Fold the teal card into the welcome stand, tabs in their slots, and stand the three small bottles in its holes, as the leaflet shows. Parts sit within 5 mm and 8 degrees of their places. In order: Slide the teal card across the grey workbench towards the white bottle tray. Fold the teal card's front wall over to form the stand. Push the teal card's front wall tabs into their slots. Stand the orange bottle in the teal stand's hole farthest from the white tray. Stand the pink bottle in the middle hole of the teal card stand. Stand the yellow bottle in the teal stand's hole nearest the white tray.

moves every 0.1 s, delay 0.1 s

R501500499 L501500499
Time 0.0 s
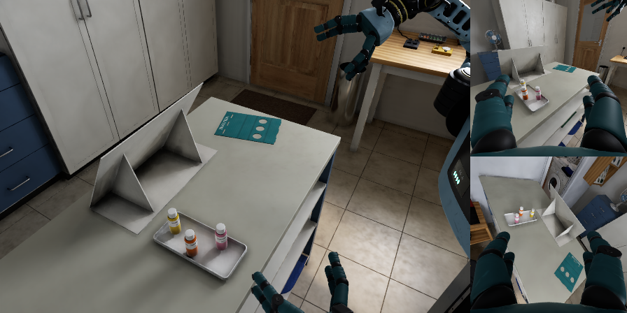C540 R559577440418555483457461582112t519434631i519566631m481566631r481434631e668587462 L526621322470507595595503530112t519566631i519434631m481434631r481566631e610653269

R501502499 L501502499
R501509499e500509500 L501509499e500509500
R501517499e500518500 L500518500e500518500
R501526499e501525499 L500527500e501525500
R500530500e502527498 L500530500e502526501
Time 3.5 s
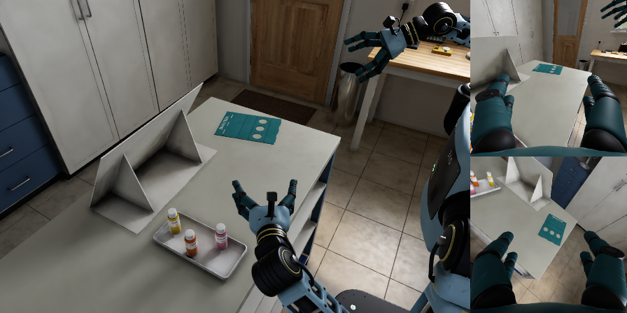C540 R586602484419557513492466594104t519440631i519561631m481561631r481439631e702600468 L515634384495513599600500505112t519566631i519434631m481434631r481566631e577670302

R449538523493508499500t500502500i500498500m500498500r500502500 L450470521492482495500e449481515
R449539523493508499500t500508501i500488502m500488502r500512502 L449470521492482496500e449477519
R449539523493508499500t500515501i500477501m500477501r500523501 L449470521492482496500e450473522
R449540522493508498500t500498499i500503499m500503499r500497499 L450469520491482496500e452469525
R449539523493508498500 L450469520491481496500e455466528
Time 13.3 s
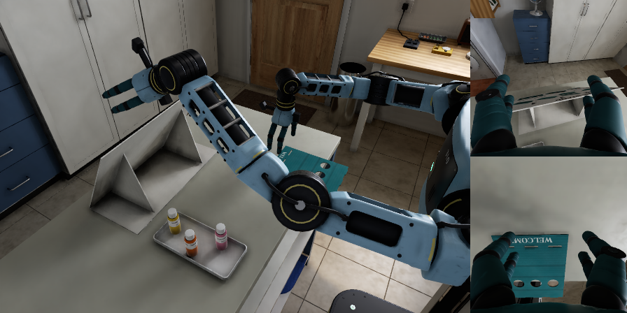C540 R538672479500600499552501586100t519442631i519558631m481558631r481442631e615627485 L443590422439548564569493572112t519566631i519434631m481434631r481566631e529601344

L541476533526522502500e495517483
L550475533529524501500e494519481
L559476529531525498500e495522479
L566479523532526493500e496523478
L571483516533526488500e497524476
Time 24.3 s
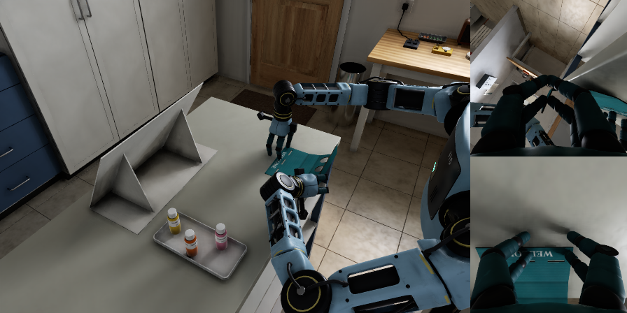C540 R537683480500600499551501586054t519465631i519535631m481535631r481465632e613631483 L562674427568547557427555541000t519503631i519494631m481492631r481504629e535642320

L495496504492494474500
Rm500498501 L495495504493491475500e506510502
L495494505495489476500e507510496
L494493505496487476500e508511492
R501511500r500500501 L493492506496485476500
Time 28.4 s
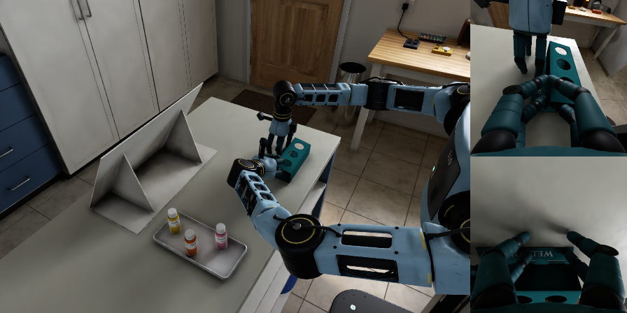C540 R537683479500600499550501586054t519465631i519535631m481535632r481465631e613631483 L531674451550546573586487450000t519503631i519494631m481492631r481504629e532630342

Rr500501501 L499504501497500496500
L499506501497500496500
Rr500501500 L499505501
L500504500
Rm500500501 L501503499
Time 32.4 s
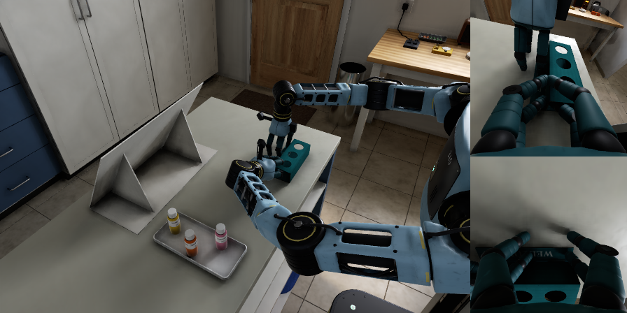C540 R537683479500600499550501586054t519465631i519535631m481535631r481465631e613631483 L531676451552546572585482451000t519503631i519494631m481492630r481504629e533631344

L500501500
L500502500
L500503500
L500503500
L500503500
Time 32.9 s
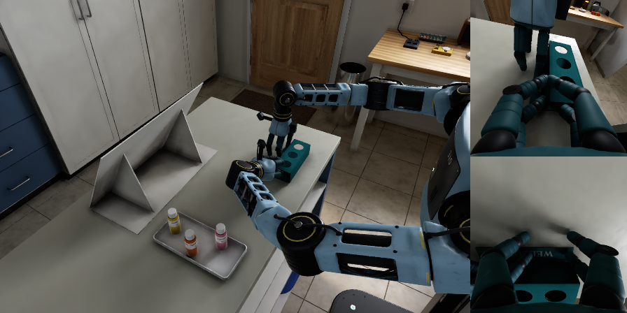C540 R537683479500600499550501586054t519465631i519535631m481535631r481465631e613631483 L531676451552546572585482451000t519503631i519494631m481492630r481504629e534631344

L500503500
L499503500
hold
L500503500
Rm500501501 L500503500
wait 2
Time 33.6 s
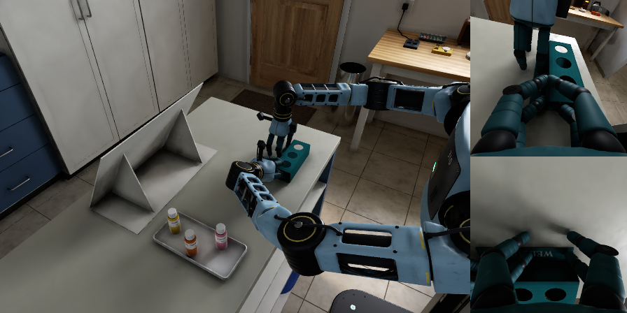C540 R537683479500600499550501586054t519465631i519535631m481535631r481465631e613631483 L531677451552546572585482451000t519503631i519494631m481492630r481504629e534632344

L500500501500500500500
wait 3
Rm500500501 Lt500479486i500533476m500531478r500472480
Lt500491493i500519487m500518489r500485490
Lt500509499i500497497m500498498r500506499
Lt500517501i500485500m500487501r500516502
Lm500486501r500518502
L500501500m500487501
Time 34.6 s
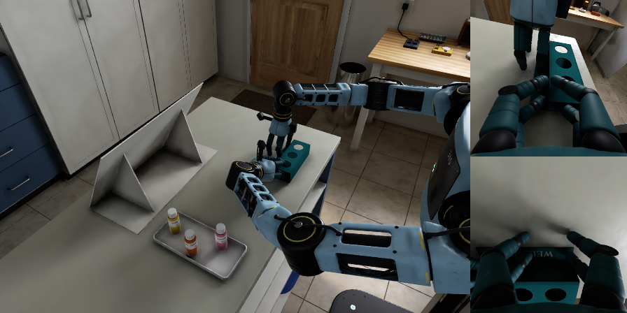C540 R537683479500600499550501586054t519465631i519535631m481535631r481465631e613631483 L531677451552546572585482450010t519514630i519488630m481487630r481512629e534632344

Lm500494500r500506501
hold
R502510501 L498500498t500501500m500501500
R502506501 L494501491499500500500
R502500501 L490496483
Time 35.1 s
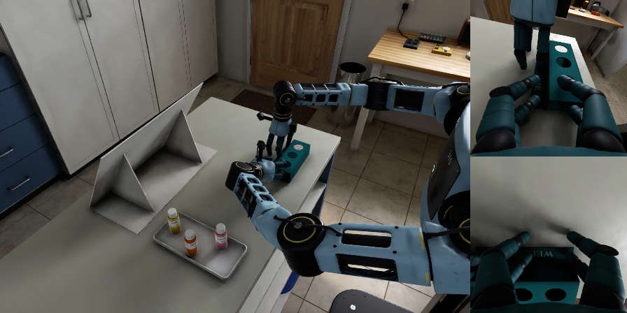C540 R537683479500600499550501586054t519465631i519535631m481535631r481465631e613631483 L530677451552546572585482451025t519521631i519479631m481478631r481522631e534632344

R502491501 L488482477
R503479500 L487466476500498500500
R505462500502501502500r500501500 L491453479499493501500e484472465
R509450500503501504500m500500499r500499499 L495448483497487501500
R514444503505501507500 L497450488496483501500
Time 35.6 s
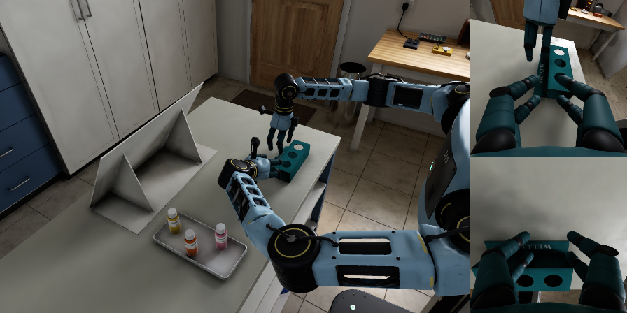C540 R538675480499600500551501586054t519465631i519535631m481535632r481466632e615629484 L525665442547548574588482455026t519521631i519479631m481479631r481521631e529627333

R520445509506501509500 L497457489496480501500
R527452519508502512500r500499500 L492466485496479502500
R533462529509503514500 L486476477496479502500
R537474537510503516500 L478487468496478502500
R540483542511503517500 L472494462495478502500e505466466
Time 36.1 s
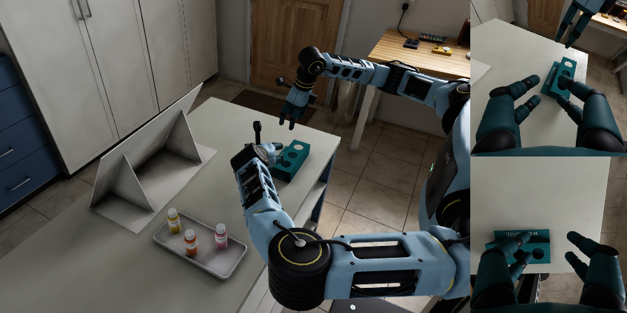C540 R547654488482598511553500585054t519465631i519535631m481535631r481465631e628622492 L520650436522554582597483485026t519521631i519479631m481479631r481521631e525610318

R541488544511503518500 L469499459495478502500e507467470
R539490543511503517500 L468500458495479502500e509467474
R535491539510503515500 L467501457495479502500e511466477
R529493533509502512500 L467501456495478502500e512472477
R522494524507502509500 L467501456495478502500e511485477
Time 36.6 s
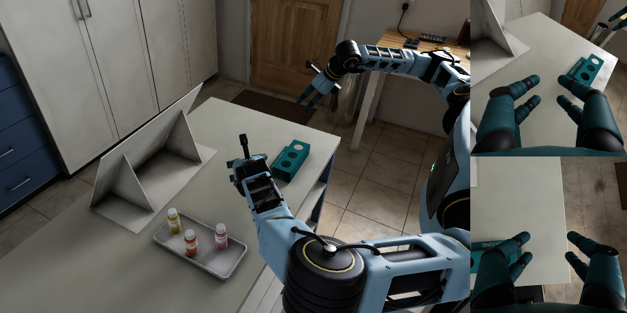C540 R563649507459587527557501582054t519465631i519535631m481535631r481465631e659614495 L506649418493559580597486519026t519521631i519479631m481479631r481521631e529595304

R515497516504501506500 L467501456495478502500e510501473
R508498507502501504500 L466502457494478502500e509508474
L466502457494477502500e509507477
L466502457494477502500
L466502457494477503500
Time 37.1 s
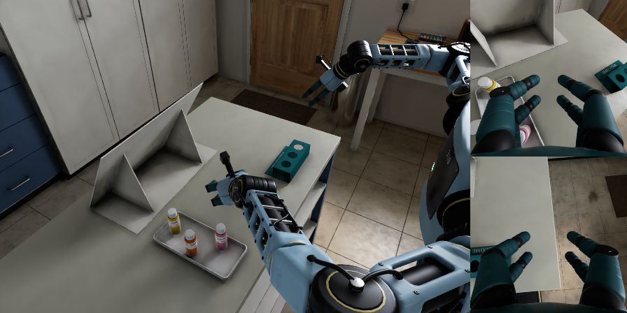C540 R568648512453582532558501582054t519465631i519535631m481535631r481465631e670607492 L491650399467564569586490550026t519521631i519479631m481479631r481521631e534593292

L466502457494477503500
L467501458495478503500e506512486
L470501462495480502500e504509491
L474501467496483502500
L481501476496487501500
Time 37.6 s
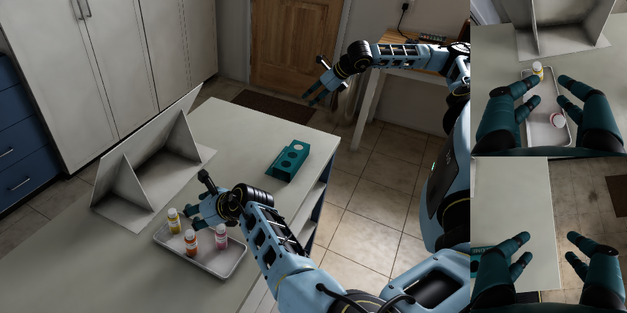C540 R568648512453582532558501581054t519465631i519535631m481535631r481465631e670607492 L477651381446567551567497575026t519521631i519479631m481479631r481521631e537597285

L488500484497491501500
L494500491
hold
hold
hold
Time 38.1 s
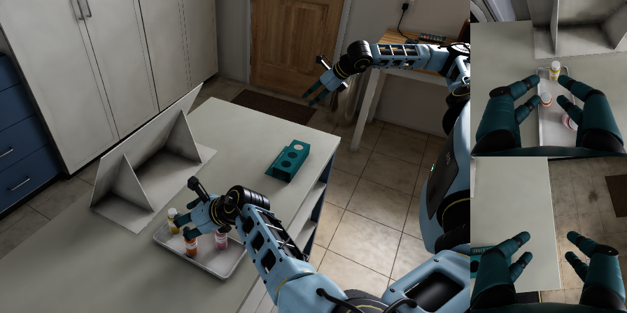C540 R568648512453582532558501581054t519465631i519535631m481535631r481465631e670607492 L472651376441568543559500581026t519521631i519479631m481479631r481521631e538598284

hold
hold
hold
L502499499
L502499498
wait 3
L498507500t500505500i500494500m500494500r500505500
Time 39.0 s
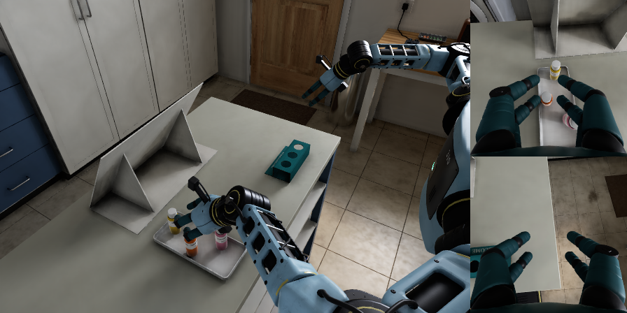C540 R568648512453582532558501581054t519465631i519535631m481535631r481465631e670607492 L472651375441568543559500581026t519521631i519479631m481479631r481521631e538598284

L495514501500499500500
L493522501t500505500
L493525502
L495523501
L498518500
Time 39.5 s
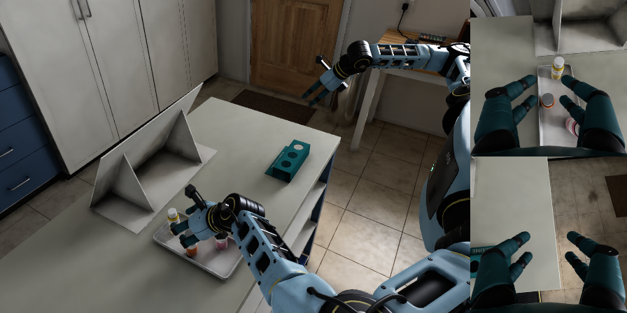C540 R568648512453582532558501581054t519465631i519535631m481535631r481465631e670607492 L470659376440568542558500582037t519527631i519473631m481474631r481526631e536599286

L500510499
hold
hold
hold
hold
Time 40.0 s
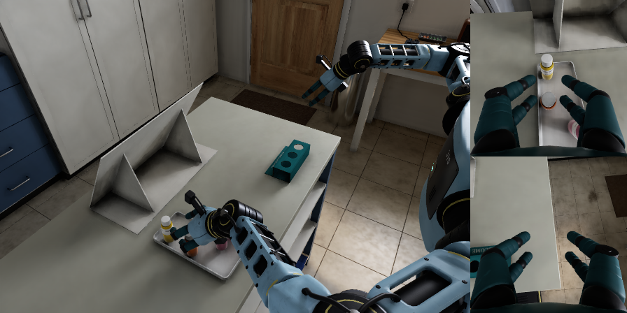C540 R568648512453582532558501581054t519465631i519535631m481535631r481465631e670607492 L469662376440568543558500581038t519527631i519473631m481473631r481526631e535601287

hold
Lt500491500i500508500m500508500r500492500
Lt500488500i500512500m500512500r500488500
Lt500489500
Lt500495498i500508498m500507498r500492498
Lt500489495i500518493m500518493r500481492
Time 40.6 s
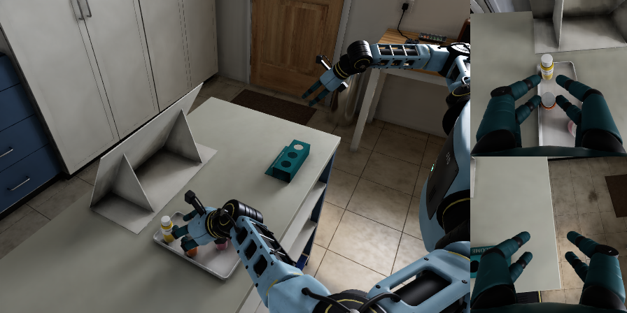C540 R568648512453582532558501581054t519465631i519535631m481535631r481465631e670607492 L469662376440568543558500581019t519517631i519482631m481482631r481518631e535601287

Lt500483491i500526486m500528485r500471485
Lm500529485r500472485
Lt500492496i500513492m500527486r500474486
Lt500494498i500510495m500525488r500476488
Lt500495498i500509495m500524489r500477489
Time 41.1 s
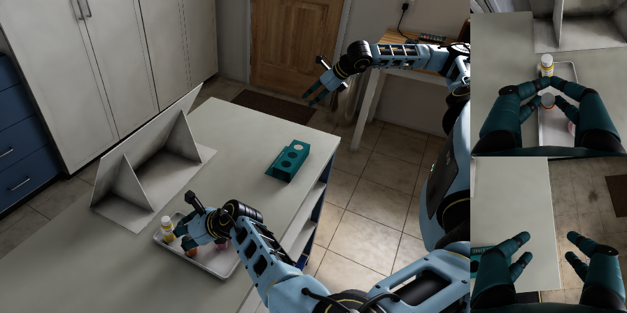C540 R568648512453582532558501581054t519465631i519535631m481535631r481465631e670607492 L469662376440568543558500581000t519507627i519496626m481483630r481515630e535601287

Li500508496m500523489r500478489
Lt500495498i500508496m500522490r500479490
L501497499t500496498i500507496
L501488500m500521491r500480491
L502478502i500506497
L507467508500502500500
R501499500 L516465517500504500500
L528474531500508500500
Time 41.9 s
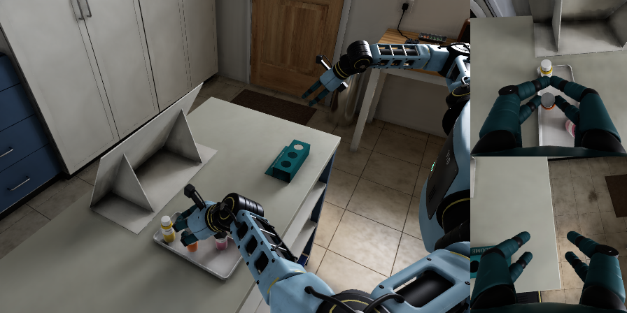C540 R568648512453582532558501581054t519465631i519535631m481535631r481465631e670607492 L470656377440568543558500581000t519508627i519496626m481483631r481516630e536600286

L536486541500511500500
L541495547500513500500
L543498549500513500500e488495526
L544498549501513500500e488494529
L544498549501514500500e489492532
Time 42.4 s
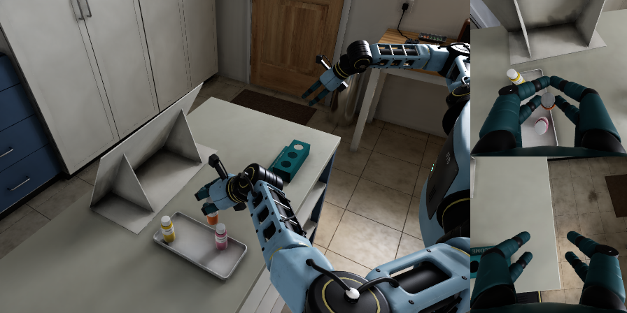C540 R568648513453582532558501581054t519465631i519535631m481535631r481465631e670607492 L484649394447568551570500572000t519508627i519496626m481483631r481516630e532597293

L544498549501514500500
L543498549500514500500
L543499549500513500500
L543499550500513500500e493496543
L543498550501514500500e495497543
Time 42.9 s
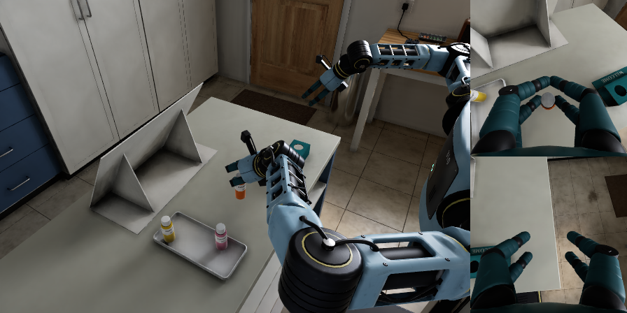C540 R568648513453582532558501581054t519465631i519535631m481535631r481465631e670607492 L503649417459568560583500556000t519508627i519496626m481483631r481516630e528595308

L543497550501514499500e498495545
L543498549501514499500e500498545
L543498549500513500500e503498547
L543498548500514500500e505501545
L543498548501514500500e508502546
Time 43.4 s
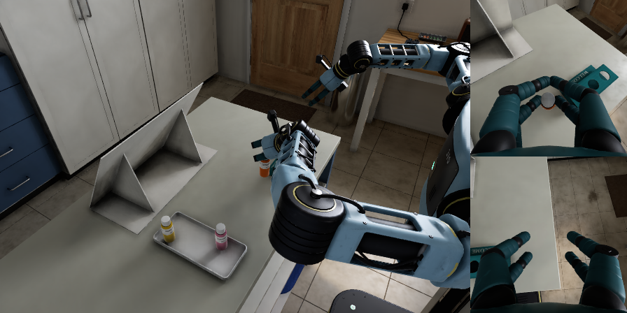C540 R568648513453582532558501581054t519465631i519535631m481535631r481465631e670607492 L522649440472568567592500539000t519508627i519496626m481483631r481516630e527593328

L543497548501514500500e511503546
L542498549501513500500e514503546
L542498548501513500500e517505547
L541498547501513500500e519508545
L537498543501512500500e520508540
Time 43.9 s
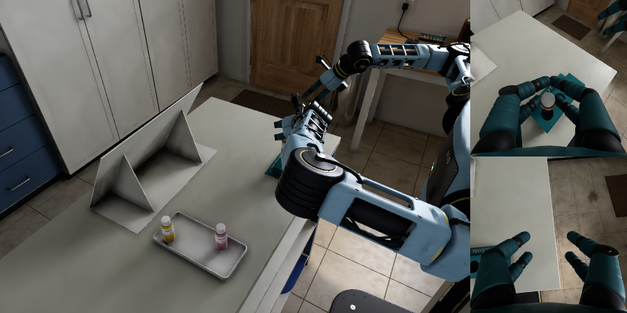C540 R568648513453582532558501581054t519465631i519535631m481535631r481465631e670607492 L541648462486569571598500519000t519508627i519496626m481483631r481516630e532594349

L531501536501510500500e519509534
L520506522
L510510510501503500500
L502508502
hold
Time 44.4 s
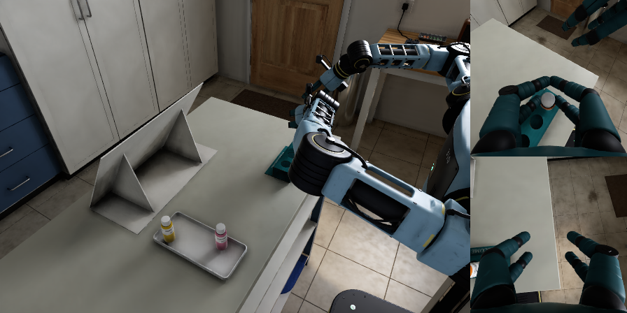C540 R568648513453582532558501581054t519465631i519535631m481535631r481465631e670607492 L553650476496569573600500506000t519508627i519496626m481483631r481516630e539597362

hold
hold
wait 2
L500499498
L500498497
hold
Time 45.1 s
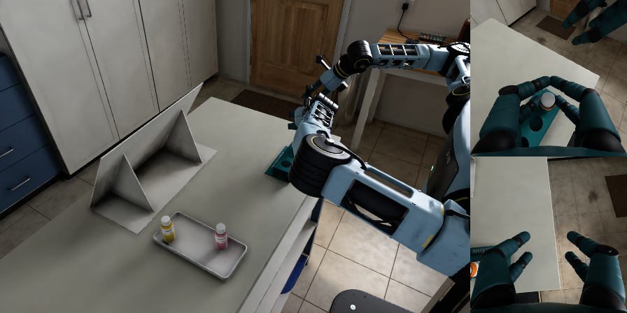C540 R568648513453582532558501581054t519465631i519535631m481535631r481465631e670607492 L553651476496568573600500506000t519508627i519496626m481483631r481516630e539598362

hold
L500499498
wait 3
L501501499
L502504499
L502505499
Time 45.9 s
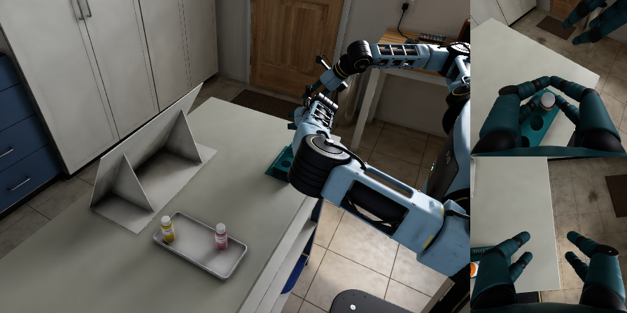C540 R568648513453582532558501581054t519465631i519535631m481535631r481465631e670607492 L552651476496568573600500506000t519508627i519496626m481483631r481516630e538598362

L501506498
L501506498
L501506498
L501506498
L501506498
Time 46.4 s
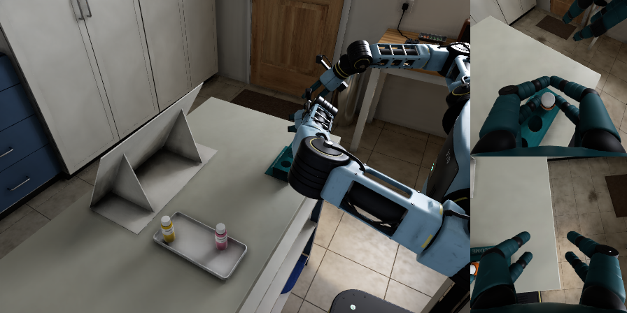C540 R568648513453582532558501581054t519465631i519535631m481535631r481465631e670607492 L553654476496568573600500506000t519508627i519496626m481483631r481516630e538599362

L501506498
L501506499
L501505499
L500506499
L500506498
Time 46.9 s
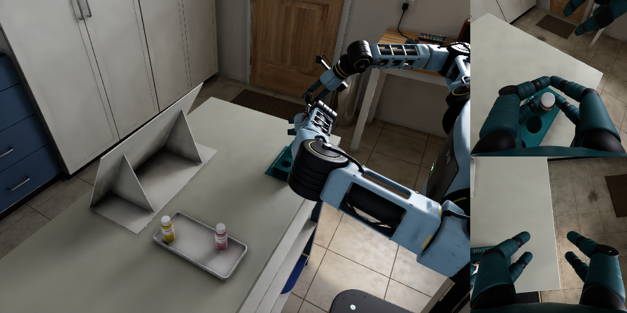C540 R568648513453582532558501581054t519465631i519535631m481535631r481465631e670607492 L553657476496568573600500506000t519508627i519496626m481483631r481516630e539601363

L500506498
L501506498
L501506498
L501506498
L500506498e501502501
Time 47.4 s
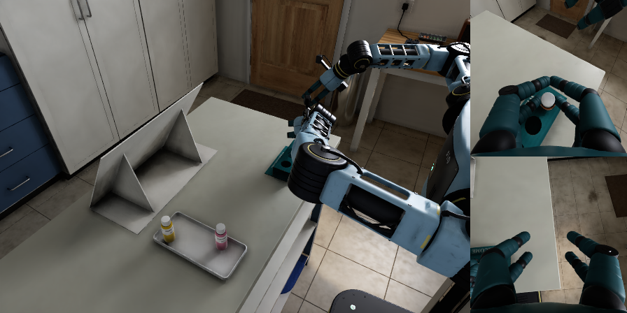C540 R568648513453582532558501581054t519465631i519535631m481535631r481465631e670607492 L553660476496568573600500506000t519508627i519496626m481483631r481516630e539603363

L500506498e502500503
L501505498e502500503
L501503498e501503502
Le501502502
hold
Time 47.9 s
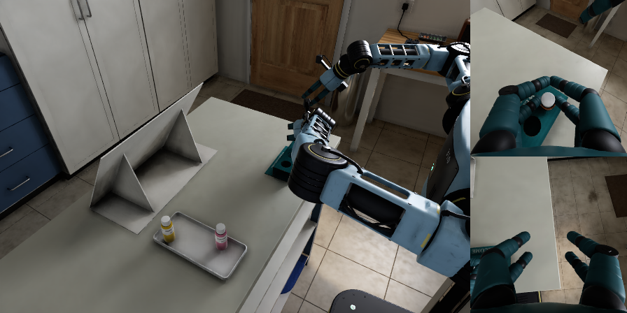C540 R568648513453582532558501581054t519465631i519535631m481535631r481465631e670607492 L553663476496568573600500506000t519508627i519496626m481483631r481516630e539604363

hold
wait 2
Lt500501500i500501499m500515494r500486494
Lt500510503i500489504m500502499r500499499
Lt500517504i500479505m500492501r500509501
Lt500517504i500479505m500490501r500511501
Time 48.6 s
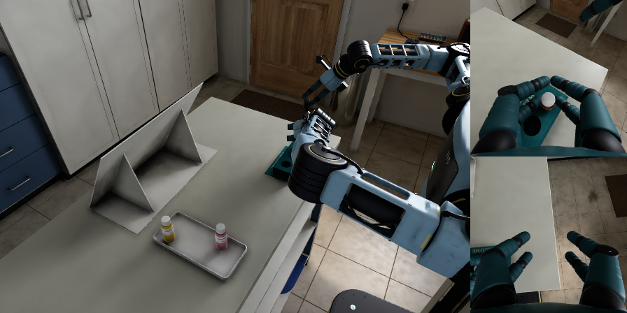C540 R568648513453582532558501581054t519465631i519535631m481535631r481465631e670607492 L553663476496568573600500506004t519512629i519492627m481482631r481517630e539604363

Lt500511502m500490501r500511501
Lm500495500r500506500
Li500497500r500502500
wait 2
L501493499
L501485498
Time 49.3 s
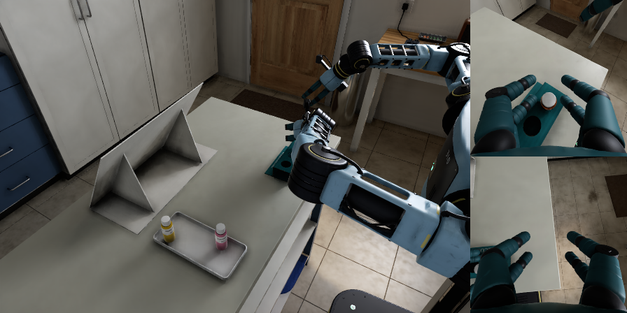C540 R568648513453582532558501581054t519465631i519535631m481535631r481465631e670607492 L553663476496568573600500506037t519526631i519474631m481473631r481527631e539604363

L501476496
L499471492
L491477480500496500500
L481486467500492500500e485485473
L472493454500488500500e481487463
